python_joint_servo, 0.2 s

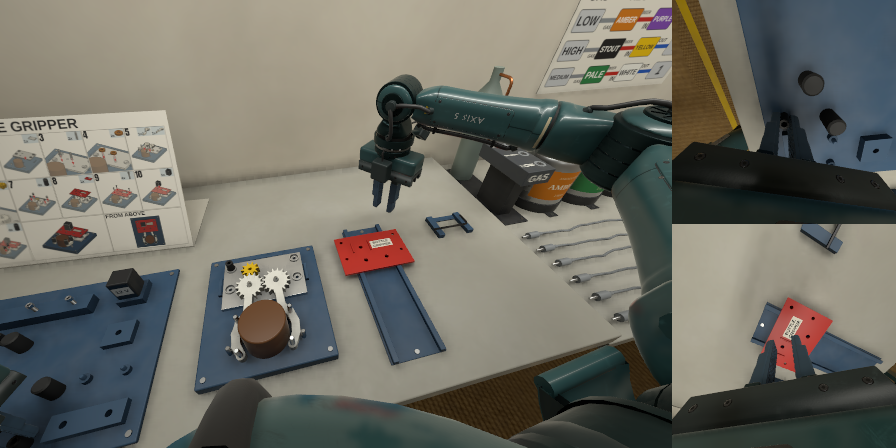R joints 95 49 -92 92 -87 92 -82, 502 -261 937, 0 0 -100, -82 -58 0, 22. L joints 109 89 -123 134 -100 79 -69, 295 343 849, 0 0 -100, 91 -41 0, 13. Torso joints 344. Base. Head -18 42. Camera 109 -26 1279, 71 -23 -67, -31 -95 0
right.servo_j([1.651, 0.853, -1.603, 1.599, -1.516, 1.600, -1.439])
right.gripper.move(0.022)
left.servo_j([1.895, 1.556, -2.148, 2.332, -1.747, 1.382, -1.206])
left.gripper.move(0.013)
torso.move(0.344)
base.move(0.000, 0.000, 0.000)
head.move(-0.314, 0.733)

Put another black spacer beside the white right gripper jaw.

left.servo_j([1.902, 1.564, -2.138, 2.339, -1.739, 1.397, -1.210])
left.gripper.move(0.000)
head.move(-0.312, 0.733)
